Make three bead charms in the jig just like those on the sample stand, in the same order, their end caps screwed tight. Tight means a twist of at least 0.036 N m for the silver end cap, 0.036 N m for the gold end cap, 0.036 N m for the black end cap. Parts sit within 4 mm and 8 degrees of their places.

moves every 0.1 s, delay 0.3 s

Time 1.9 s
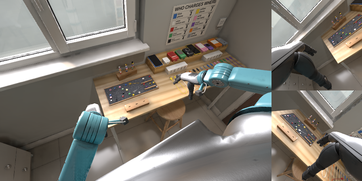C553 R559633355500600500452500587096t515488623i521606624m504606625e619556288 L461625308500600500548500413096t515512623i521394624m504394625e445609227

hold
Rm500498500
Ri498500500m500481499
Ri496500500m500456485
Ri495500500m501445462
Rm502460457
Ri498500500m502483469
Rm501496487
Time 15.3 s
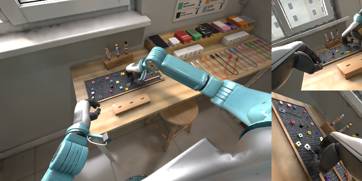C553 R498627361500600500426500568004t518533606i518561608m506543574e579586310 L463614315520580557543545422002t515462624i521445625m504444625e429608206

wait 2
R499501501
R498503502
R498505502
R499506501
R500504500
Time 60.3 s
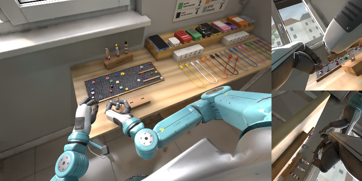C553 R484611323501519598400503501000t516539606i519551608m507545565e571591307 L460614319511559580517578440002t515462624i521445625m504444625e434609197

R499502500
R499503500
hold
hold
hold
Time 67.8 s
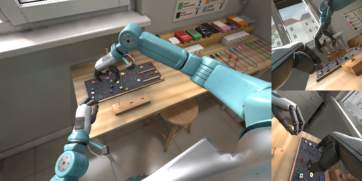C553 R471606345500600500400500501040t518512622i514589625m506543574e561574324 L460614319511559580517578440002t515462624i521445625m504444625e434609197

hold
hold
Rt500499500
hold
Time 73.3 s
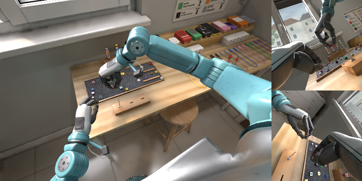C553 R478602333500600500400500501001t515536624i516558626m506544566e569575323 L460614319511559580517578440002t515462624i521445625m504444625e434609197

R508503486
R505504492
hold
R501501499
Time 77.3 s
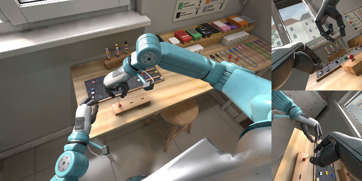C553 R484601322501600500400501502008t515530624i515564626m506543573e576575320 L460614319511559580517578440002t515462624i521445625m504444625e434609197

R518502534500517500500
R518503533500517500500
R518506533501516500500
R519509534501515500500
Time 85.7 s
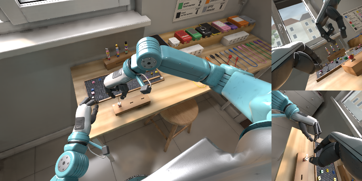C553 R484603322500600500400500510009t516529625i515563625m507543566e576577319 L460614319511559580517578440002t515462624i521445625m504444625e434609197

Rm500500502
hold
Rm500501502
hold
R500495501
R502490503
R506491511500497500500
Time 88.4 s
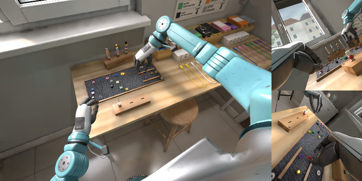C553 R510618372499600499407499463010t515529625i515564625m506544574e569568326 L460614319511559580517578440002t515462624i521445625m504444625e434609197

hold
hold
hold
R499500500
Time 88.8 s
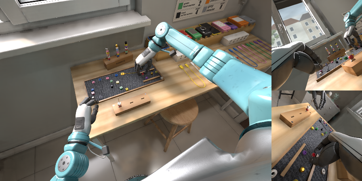C553 R511623373500600500407500462010t515529625i515564625m506544574e568570325 L460614319511559580517578440002t515462624i521445625m504444625e434609198

R499501500
R499502500
R500503500
hold
hold
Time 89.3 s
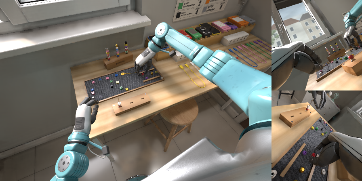C553 R510623373500600500407500462010t515529625i515564625m506544574e567570325 L460614319511559580517578440002t515462624i521445625m504444625e434609197

Rt500504500i500497500
Rt500506500i500495500
Rt500506500
Rt500506500i501495500
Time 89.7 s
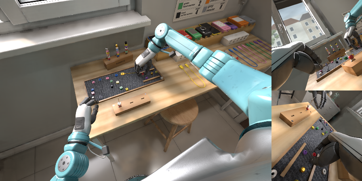C553 R510624373500600500407500462009t515530625i515564625m506544574e567570325 L460614319511559580517578440002t515462624i521445625m504444625e434609197

Rt500501500i500499500
Rt500505498i501495498m500500499
Rt501508497i501491497m500500497
Ri501492497
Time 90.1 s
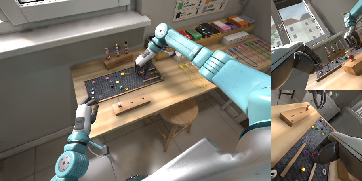C553 R510624373500600500407500462002t515535625i516560626m506544574e567570325 L460614319511559580517578440002t515462624i521445625m504444625e434609197

Rt501508498i501492498m500500497
Rm500500497
Rm500500497
hold
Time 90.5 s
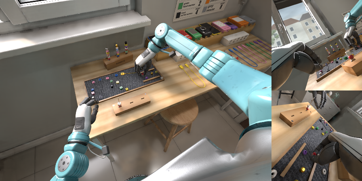C553 R510624373500600500407500462001t515536624i516559625m506544572e567570325 L460614319511559580517578440002t515462624i521445625m504444625e434609197

Rm500500497
hold
R500497500
R500492499m500500497
R499484499
R498478498
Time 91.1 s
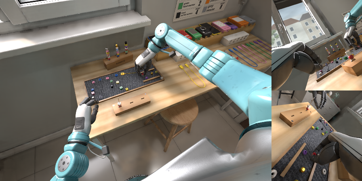C553 R510624373500600500407500462001t515535625i516559626m506544567e567570325 L460614319511559580517578440002t515462624i521445625m504444625e434609197

R495475493500502500500m500501498e511493501
R491476484499504500500
R488478477499506500500
R486481472500507501500
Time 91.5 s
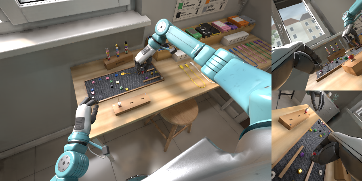C553 R510618372500600500407500462001t515535625i516559626m507544564e569569326 L460614319511559580517578440002t515462624i521445625m504444625e434609197

R486484469500507501500
R486486468499507500500
R486487470499507500500
R486488471500507500500
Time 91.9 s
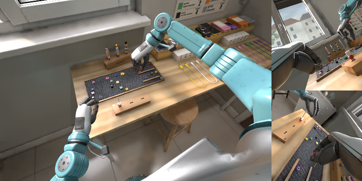C553 R505609364500600500405500470002t515535625i516559626m507545563e576568324 L460614319511559580517578440002t515462624i521445625m504444625e434609197

R486490471500508501500
R484491470499508501500
R483492469499508500500
R482493469499507500500
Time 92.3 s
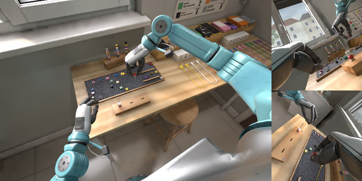C553 R499603351500600500402500480002t515535625i516559626m507545563e581569322 L460614319511559580517578440002t515462624i521445625m504444625e434609197

R482494468499507501500
R483496467500508501500
R486499469500507500500e494504500
R488502473499506500500
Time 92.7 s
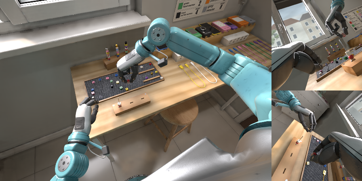C553 R493600338500600500400500491002t515535625i516559626m507545563e581570321 L460614319511559580517578440002t515462624i521445625m504444625e434609197

R490504480499505500500
R493505486500503500500
R496504492
R498502497500501500500
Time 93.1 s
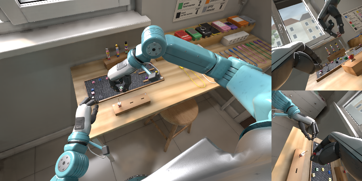C553 R487599327500600500400500500002t515535625i516559626m507545563e579573321 L460614319511559580517578440002t515462624i521445625m504444625e434609198

hold
hold
hold
R499500502
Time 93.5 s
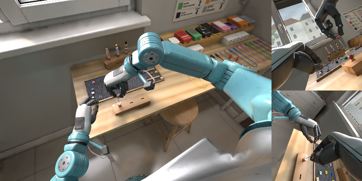C553 R484600322500600500400500504002t515535625i516559626m507545563e577575320 L460614319511559580517578440002t515462624i521445625m504444625e434609198

R499501503
R499502502
R500504501
R500505501
R500506501
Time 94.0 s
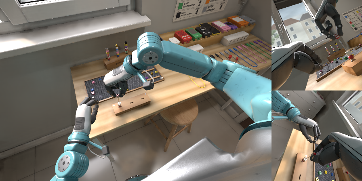C553 R484601322500600499400500505002t515535625i516559626m507545563e576575320 L460614319511559580517578440002t515462624i521445625m504444625e434609197

R500505501
R500504500
R500502500
hold
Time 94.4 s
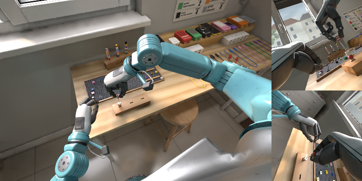C553 R484602323500600499400500505002t515535625i516559626m507545563e577575320 L460614319511559580517578440002t515462624i521445625m504444625e434609197

hold
Rt501504499i501496499
Rt501500500i500499500
Rt500499500i500501500
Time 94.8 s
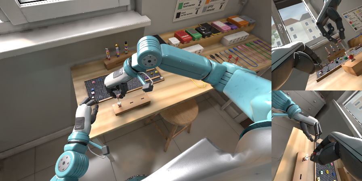C553 R484604323500600499400500505002t515535625i516559626m507545563e577576319 L460614319511559580517578440002t515462624i521445625m504444625e434609197

Rt500498500i500502500
Rt500498500i500502500
Rt500497500i500503500
Rt499496500i499504500m500498503
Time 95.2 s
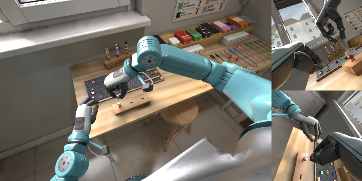C553 R484604323500600499400500505004t516534625i516560626m507545563e577576319 L460614319511559580517578440002t515462624i521445625m504444625e434609197

Rm500499504
Rm500499507
hold
Rm500500503
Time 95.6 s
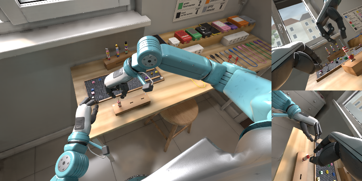C553 R484603323500600499400500505008t515531625i516563626m507545564e577576319 L460614319511559580517578440002t515462624i521445625m504444625e434609197

Rm500500502
Rm500500502
hold
Rm499500502
Rm499500502
Rm500500502
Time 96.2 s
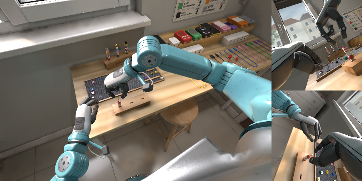C553 R484603323500600499400500505010t515529625i515565626m507544571e577576319 L460614319511559580517578440002t515462624i521445625m504444625e434609197

Ri500499499
R500495501
R500490503
R499491511500504500500
R497497520500509500500
R496501526500514500500
R496501528500516500500
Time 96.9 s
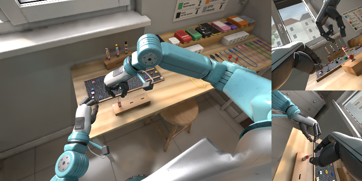C553 R484601323500600499400500505010t515529625i515564625m507543574e577575320 L460614319511559580517578440002t515462624i521445625m504444625e434609197

R495502529501516500500
R494504530501516500500
R494507531500516500500
R495510532500516500500
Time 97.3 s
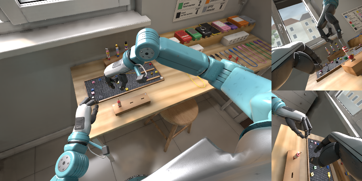C553 R483601333500600499402500522010t515529625i515564625m507543574e575574321 L460614319511559580517578440002t515462624i521445625m504444625e434609197

R495516532501516500500
R494520530501515500500
R495525527501514500500
R497528523501512500500
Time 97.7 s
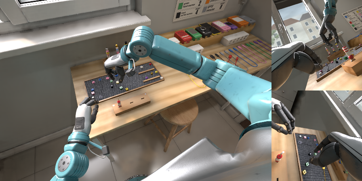C553 R480604346500600499410500544010t515529625i515564625m507543574e570576322 L460614319511559580517578440002t515462624i521445625m504444625e434609197

R499529515501508500500
R500526508501504500500
R500521503
R500515501
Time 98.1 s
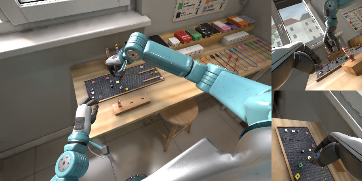C553 R478612356500600499420500559010t515529625i515564625m507543574e565579320 L460614319511559580517578440002t515462624i521445625m504444625e434609197

R500508500500500500500
hold
hold
hold
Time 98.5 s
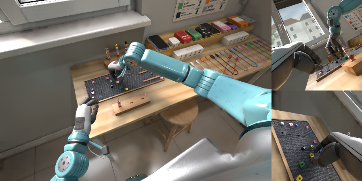C553 R478622360500600500423500564010t515529625i515564625m507543574e564582318 L460614319511559580517578440002t515462624i521445625m504444625e434609197

R500502500
R499503501
R499504501
R500503500
hold
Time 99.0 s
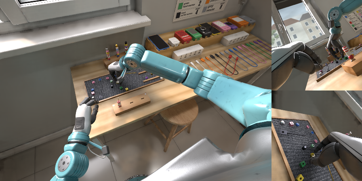C553 R478623360500600500423500564010t515529625i515564625m507543574e564582318 L460614319511559580517578440002t515462624i521445625m504444625e434609197

hold
R500502500t501504500i500499501
Rt500506500i500497501
Ri501495500
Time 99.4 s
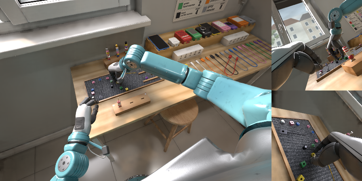C553 R478624360500600500423500564009t514530625i515564625m507543574e564582318 L460614319511559580517578440002t515462624i521445625m504444625e434609198

Rt500507499i501493499
Rt500506500i501492500
Rt501505499i501495499
Rt501508497i501492497m500500498
Rt502512495i502489495m500500497
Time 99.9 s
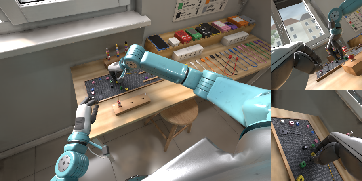C553 R478624360500600500423500564003t515534625i516562626m507543574e564582318 L460614319511559580517578440002t515462624i521445625m504444625e434609198

Rm500500497
Rt501508498i501492498m500500497
R500501500t501506498i501494498m500500497
R500498500
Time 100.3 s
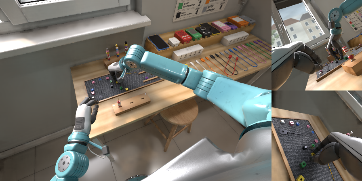C553 R478624360500600500423500564001t515536624i516560625m507544572e564583318 L460614319511559580517578440002t515462624i521445625m504444625e434609198

R500495500m500500497
R500492500
R500492500t500502500
R500493501t500501500i500499500m500500499
R500495501t499496502i499504502m499500507
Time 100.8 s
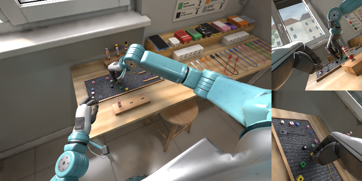C553 R478623360500600500423500564000t515537624i516558625m507544569e564582318 L460614319511559580517578440002t515462624i521445625m504444625e434609197

Rt500500502i500501502
Rt500501501i500499501m500500506
Rt500505500i500496500
Ri500495500
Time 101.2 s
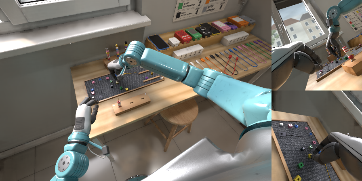C553 R478621360500600500423500564000t516541623i517555624m507544567e564581319 L460614319511559580517578440002t515462624i521445625m504444625e434609197

Rt500502499i500498499
R500498499500503500500t500507498i501493498m500500499
R499497499500506500500t501511497i502489496m500500497
R499495500500510500500t501510497i501493497
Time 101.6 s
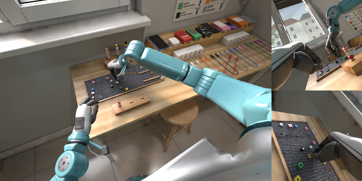C553 R478620360500600500423500564000t515542625i516555626m506544574e564581319 L460614319511559580517578440002t515462624i521445625m504444625e434609197

R500494501500512500500t500503499i500500501m500500497
R500494500500515500500m499500500
R500496499500517500500m500500502
R500497499500517500500t501511497i501491497m500500501e491502499
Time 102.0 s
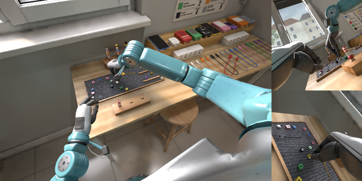C553 R478619360500600500428500570000t515540625i517550625m506544572e563582318 L460614319511559580517578440002t515462624i521445625m504444625e434609198

R500497500500517500500t502513496i502489496m500500497
R500497500500517500500t502511497i502491497m500500497
R500497499500517499500t501510497m500500497
R501498499500517499500i501491497m500500497
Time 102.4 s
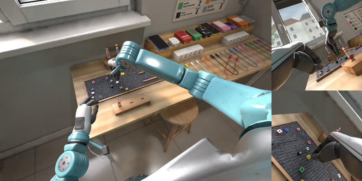C553 R478617360500600500446500584000t514541625i517551626m506544572e560583318 L460614319511559580517578440002t515462624i521445625m504444625e434609197

R501498499500517500500t501509497
R501498499500517500500i501492497
R500498499500517500500
R500499500500517499500t501505499i500496499m500500501
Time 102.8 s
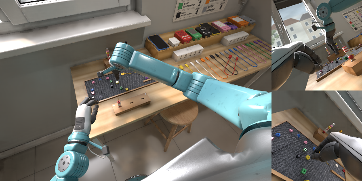C553 R478616359500600500468500595000t514542625i517552626m506544568e555585317 L460614319511559580517578440002t515462624i521445625m504444625e434609198

R500499500500517499500t501503499i499500500m500500503
R500500499500516500500t501503499m500500505
R499500499501513500500t502508498i501495499
R500500500500510499500t501510497i501492498m500500501
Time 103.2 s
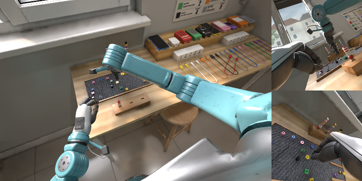C553 R478615359500600499493501600000t514540625i517550625m506544567e549586315 L460614319511559580517578440002t515462624i521445625m504444625e434609198

R500500500500506500500t502511497i502491497m500500497
R500500500500503500500t501509497i501491497
Rt502507498i501495498
Rt501507498m500500501
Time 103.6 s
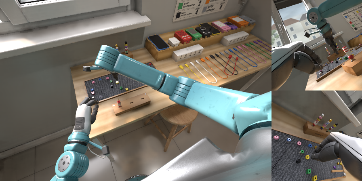C553 R478615359500600500512500599000t514541625i517552626m506544571e543586314 L460614319511559580517578440002t515462624i521445625m504444625e434609197

Rt501505498i500497499
Rt501503499i499500500m500500503
Rm500500503
Rt501506499i500498500m500500503
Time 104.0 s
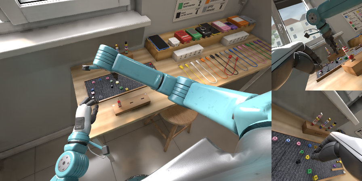C553 R478615359500600500515500599000t514540625i517550625m506543569e542586314 L460614319511559580517578440002t515462624i521445625m504444625e434609197

Rt501510497i501493498m500500501
Rt501509497i501494498m500500499
Rt501496501i499508502m500500499
Rt500477503i498528503m500500501
Rt499461502i499541501m500500502
